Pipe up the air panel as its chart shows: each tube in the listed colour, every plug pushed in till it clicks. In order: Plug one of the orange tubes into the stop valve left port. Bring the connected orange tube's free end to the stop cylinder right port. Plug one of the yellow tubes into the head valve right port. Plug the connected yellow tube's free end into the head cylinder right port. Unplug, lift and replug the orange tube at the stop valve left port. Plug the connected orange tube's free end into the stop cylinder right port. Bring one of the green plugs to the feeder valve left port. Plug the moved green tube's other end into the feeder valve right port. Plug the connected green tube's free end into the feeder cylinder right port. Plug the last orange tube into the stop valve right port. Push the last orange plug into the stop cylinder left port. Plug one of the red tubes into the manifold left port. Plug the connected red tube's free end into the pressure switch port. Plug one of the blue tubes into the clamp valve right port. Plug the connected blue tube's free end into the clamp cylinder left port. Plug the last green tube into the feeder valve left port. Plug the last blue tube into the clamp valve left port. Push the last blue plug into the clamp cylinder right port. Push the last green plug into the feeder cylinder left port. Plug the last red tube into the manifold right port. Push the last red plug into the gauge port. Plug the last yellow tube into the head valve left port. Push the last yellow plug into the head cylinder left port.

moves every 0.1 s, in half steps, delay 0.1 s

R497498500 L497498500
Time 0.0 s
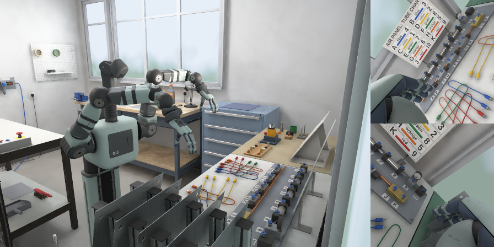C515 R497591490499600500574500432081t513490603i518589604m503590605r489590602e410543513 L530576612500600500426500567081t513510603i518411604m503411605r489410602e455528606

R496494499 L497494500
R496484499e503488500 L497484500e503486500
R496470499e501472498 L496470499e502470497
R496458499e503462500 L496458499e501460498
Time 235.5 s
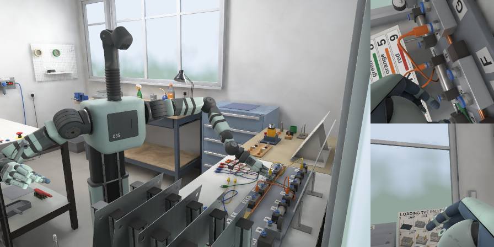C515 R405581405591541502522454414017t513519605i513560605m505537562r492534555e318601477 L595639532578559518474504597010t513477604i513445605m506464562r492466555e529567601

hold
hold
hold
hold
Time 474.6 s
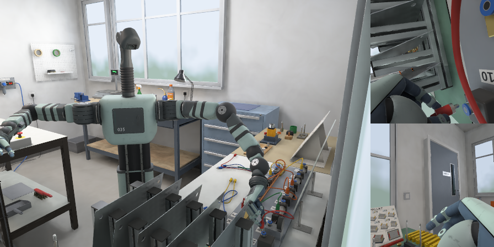C515 R345582455579541454474455415017t512519604i513560605m506536562r492534555e303569568 L562635436536569437587500550002t515471604i514450606m505462553r492464547e543562527

L504500501497500498500t499492498i501510497
L506500502
L506500505498500499500i501509497
L506502505497500498500
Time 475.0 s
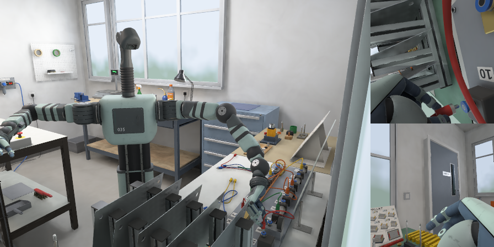C515 R345582455579541454474455415017t512519604i513560605m506536562r492534555e303569568 L563635436537567436587500550003t515472605i513450606m505462553r492464547e543563527

L505502504
L503504502
L502506501
L500508503499500502500
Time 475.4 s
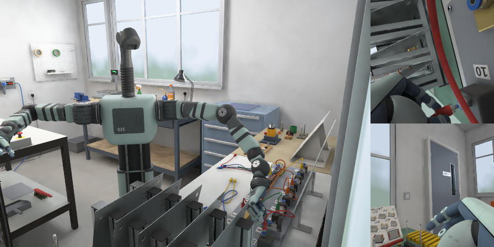C515 R345582455579541454474455415017t512519604i513560605m506536562r492534555e303569568 L565636436537566435587500550003t515472605i513450606m505462553r492464547e543564527

L500508503498500503500
L502508504498500503500
L502508504498500503500t502490497i502510497r500500501
Lt502489496i502512496
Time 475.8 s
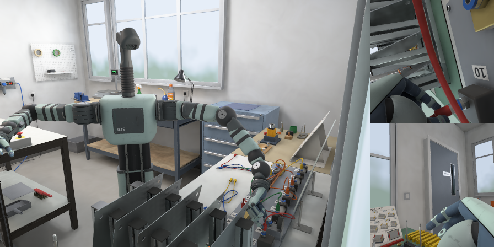C515 R345582456579541454474455415017t512519604i513560605m506536562r492534555e303569568 L565637436536566434587502549003t513471605i513450606m505462553r492464547e543567527

L500508503t503487495i502513495
Lt503486495i503515494
Lt503484494i503516493r500500499
Li503517493
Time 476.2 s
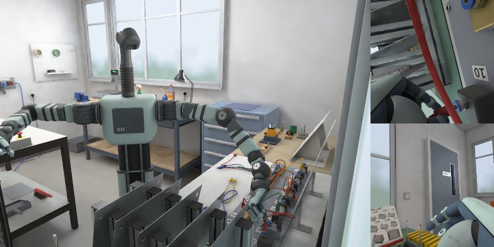C515 R345582455579541454474455415017t512519604i513560605m506536562r492534555e303569568 L565638436536565433587503549002t513471604i514450605m505462553r492464547e543568527

L501506506
Lt504480492i503520492
L504508505500500503500t505473488i505526487
L504512505499500504500t505473487i505528486
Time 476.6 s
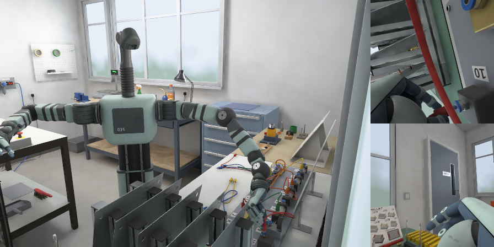C515 R345582455579541454474455415017t512519604i513560605m506536562r492534555e303569568 L564638436536565433587503549002t514470604i515450606m505462553r492464546e544568528

L502514507i505528485
L502514507500498503500
L502514507
hold
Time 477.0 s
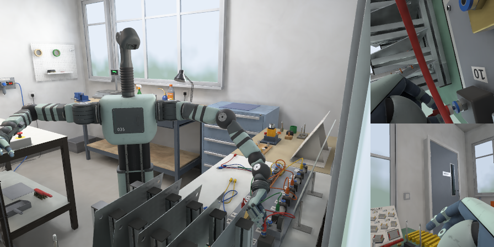C515 R345582456579541454474455415017t512519604i513560605m506536562r492534555e303569568 L565638436535565432586506550001t513470604i513450605m505462553r492464546e544570528

hold
hold
L502516507502500504500
L502518507501500506500
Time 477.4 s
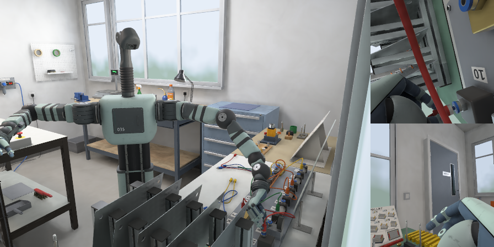C515 R345582456579541454474455415017t512519604i513560605m506536562r492534555e303569568 L565638436534565432586506550001t513469604i513450605m505462553r492464546e544570528

L504522508499500504500t507474487
L504524508500500503500
L502522507503500502500
hold
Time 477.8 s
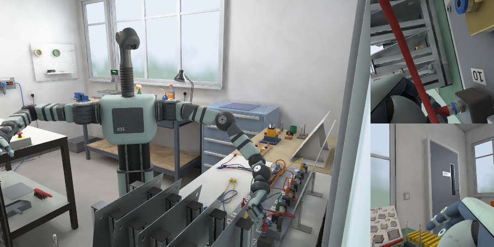C515 R345582456579541454474455415017t512519604i513560605m506536562r492534555e303569568 L565640436532564431586510549001t512469604i513450606m505462553r492464546e544573528

hold
hold
L502508504t506480491i504522490
L503502502t502493498i501508498
L503500502t500501500i500499500
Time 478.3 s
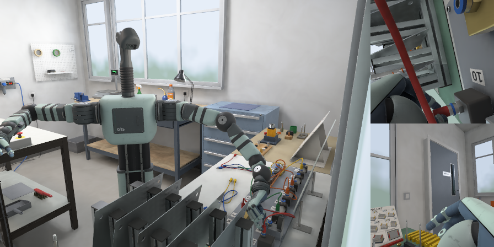C515 R345582456579541454474455415017t512519604i513560605m506536562r492534555e303569568 L565640436532565431586510549001t512469604i513449606m505462553r492464546e544573528

L502500504
L498494509e510486513
L494484518t500501500i500500499e514472521
L487464530t500503500i500499499e516448525
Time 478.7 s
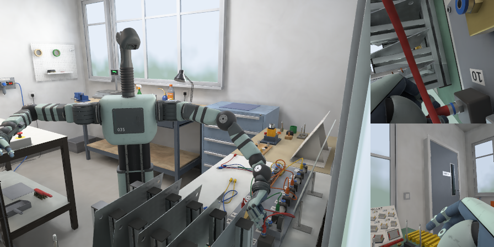C515 R345582455579541454474455415017t512519604i513560605m506536562r492534555e303569568 L565640437532566432586509550004t512471604i513446606m505462553r492464546e545571530

L484450538499500502500t500507500i500494499m500501502r500501503e517438533
L486446535503494512500t500509500i500493500m500500504r500501504e513442543
L489444524507488523500m500501507r500501504e511454538
L492446514508484529500m500501506r500501505e508464536
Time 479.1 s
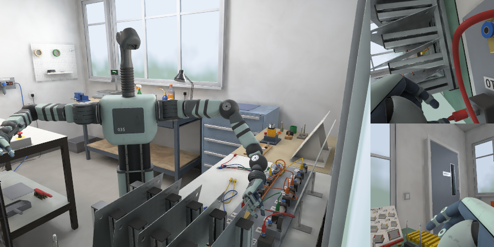C515 R345582456579541454474454415017t512519604i513560605m506536562r492534555e303569568 L562631443531567433585512551011t512476604i513442605m505463554r492465549e548559537

L493448510510482530500m500500505r500501505
L483456515510484530500t500501501m500500503
L469466521509484532500
L461482525509482532500r500500501
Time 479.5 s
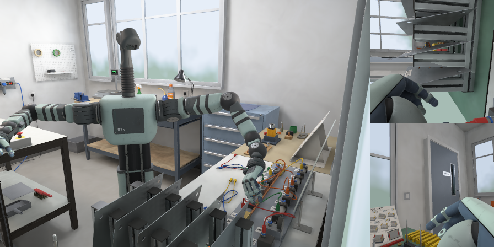C515 R346582455579541454474455415017t512519604i513560605m506536562r492534555e303569568 L559620446522578441573526563016t512480604i513440605m505464561r492466554e550552545

L456496524509482532500
L456508524510482530500
L457512523511484531500
L456514522511484531500
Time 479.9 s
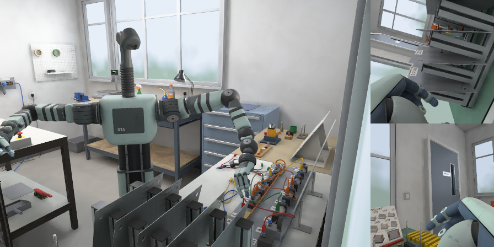C515 R345582456579541454474455415017t512519604i513560605m506536562r492534555e303569568 L549619452510585449556537574016t512481605i513440605m505464562r492466555e552550552

L456516522511484531500
L456516524510482530500
L456514524511482528500
L457516523513484530500
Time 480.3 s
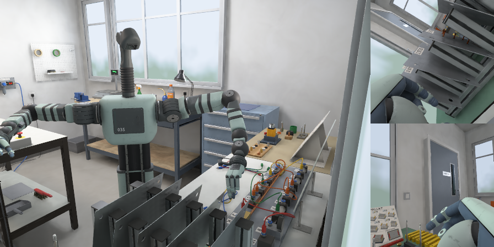C515 R345582455579541454474455415017t512519604i513560605m506536562r492534555e303569568 L539623456495590457536542583016t512481605i513440605m505464562r492466555e553553556

L457516523513484530500
L457518523513484530500
L457516523513484530500e504518511
L457516523514482531500e504520511
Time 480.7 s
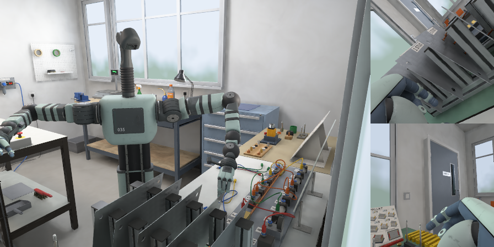C515 R345582455579541454474455415017t512519604i513560605m506536562r492534555e303569568 L529627461480591464516539590016t512481605i513440605m505464562r492466555e554555558

L459516524514482531500e502516504
L459518524513484530500
L456518524513484530500
L455518523514484531500
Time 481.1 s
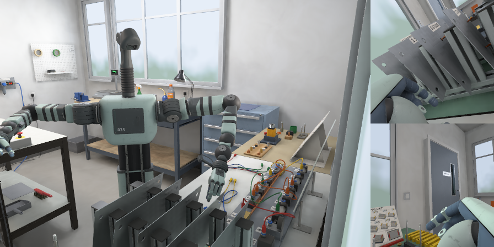C515 R345582455579541454474455415017t512519604i513560605m506536562r492534555e303569568 L519631466463588470496531595016t512481605i513440605m505464562r492466555e555559560

L456518524515484529500
L457518523515484529500
L457518523514482528500
L456518524514482528500
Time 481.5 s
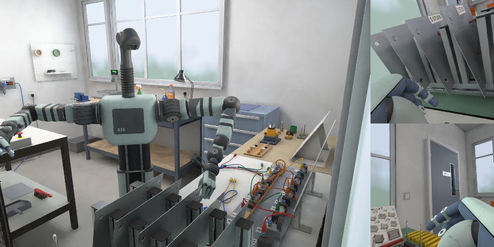C515 R345582455579541454474455415017t512519604i513560605m506536562r492534555e303569568 L509635471448581474478517596016t512481605i513440605m505464562r492466555e555560559

L460516522515486527500
L476510515509492517500
hold
hold
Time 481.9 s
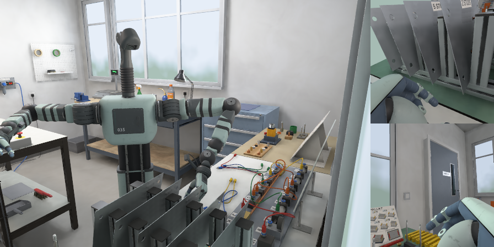C515 R345582455579541454474455415017t512519604i513560605m506536562r492534555e303569568 L501638475437573475466503594016t512481605i513440605m505464562r492466555e554561556

L500500503
hold
B500500501
B500500510
B501501526
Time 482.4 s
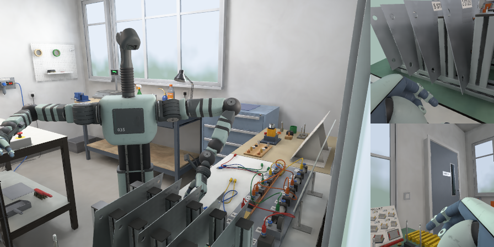C515 R346582455579541454474455415017t512519604i513560605m506536562r492534555e303569567 L501638475436573475466503594016t512481605i513440605m505464562r492466555e555562557

B501502543
B501502556
B501502562
B501502561
